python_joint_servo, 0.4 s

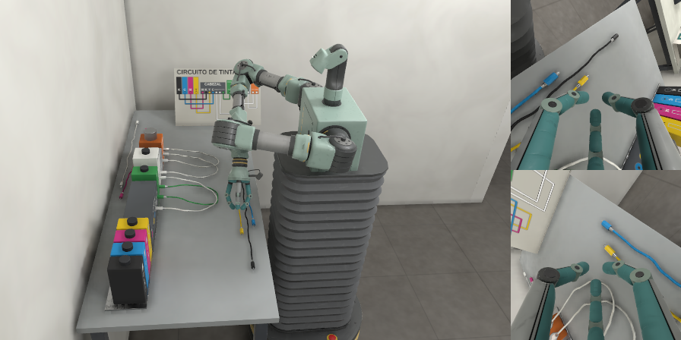R joints 93 53 -126 133 107 -131 37, 354 -404 98, 7 -64 -77, -8 76 -64, 24, tips 0 -20 147, 17 10 146, -17 10 147. L joints 98 -9 -125 107 135 -112 51, 354 73 98, 7 64 -77, 9 76 64, 24, tips 0 20 147, 18 -10 147, -17 -10 146. Torso joints 429. Base. Camera 473 1418 1181, -11 -82 -56, -99 10 4
right.servo_j([1.624, 0.927, -2.193, 2.316, 1.864, -2.290, 0.640])
right.gripper.move(0.024)
right.move_thumb(0.000, -0.020, 0.147)
right.move_index(0.017, 0.010, 0.146)
right.move_middle(-0.017, 0.010, 0.147)
left.servo_j([1.715, -0.150, -2.181, 1.875, 2.354, -1.954, 0.889])
left.gripper.move(0.024)
left.move_thumb(0.000, 0.020, 0.147)
left.move_index(0.018, -0.010, 0.147)
left.move_middle(-0.017, -0.010, 0.146)
torso.move(0.429)
base.move(0.000, 0.000, 0.000)

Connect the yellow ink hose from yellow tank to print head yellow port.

right.servo_j([1.552, 0.903, -2.211, 2.270, 1.836, -2.240, 0.719])
right.move_thumb(0.000, -0.020, 0.146)
right.move_index(0.018, 0.011, 0.146)
right.move_middle(-0.017, 0.011, 0.147)
left.servo_j([1.650, -0.162, -2.224, 1.840, 2.335, -1.900, 0.945])
left.move_thumb(0.000, 0.020, 0.146)
